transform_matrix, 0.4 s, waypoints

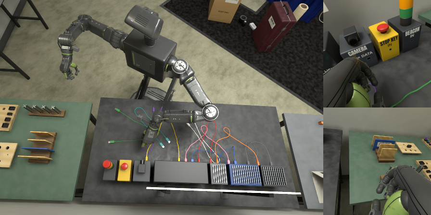R 360 -346 231, 4 38 -93, 100 -7 1, 4, tips 17 33 106, 18 61 108, 6 44 74, -10 40 66, -21 39 59. L 476 207 81, 16 -35 -92, -91 -41 0, 4, tips 17 -33 106, 18 -61 108, 6 -43 74, -10 -40 66, -22 -39 59. Base. Camera 690 395 1258, -37 -15 -92, -48 88 6
right matrix: 0.058 0.998 0.036 0.360 0.924 -0.068 0.376 -0.346 0.378 0.012 -0.926 0.231; gripper: 0.004; thumb: 0.017 0.033 0.106; index: 0.018 0.061 0.108; middle: 0.006 0.044 0.074; ring: -0.010 0.040 0.066; little: -0.021 0.039 0.059
left matrix: 0.383 -0.910 0.158 0.476 -0.839 -0.414 -0.354 0.207 0.387 0.003 -0.922 0.081; gripper: 0.004; thumb: 0.017 -0.033 0.106; index: 0.018 -0.061 0.108; middle: 0.006 -0.043 0.074; ring: -0.010 -0.040 0.066; little: -0.022 -0.039 0.059
base: 0.000 0.000 0.000

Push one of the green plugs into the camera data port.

right matrix: 0.058 0.998 0.036 0.360 0.925 -0.067 0.375 -0.347 0.377 0.011 -0.926 0.231; ring: -0.010 0.040 0.065
left matrix: 0.383 -0.910 0.158 0.475 -0.838 -0.415 -0.354 0.207 0.388 0.003 -0.922 0.081; little: -0.021 -0.039 0.059
base: 0.006 -0.096 0.065
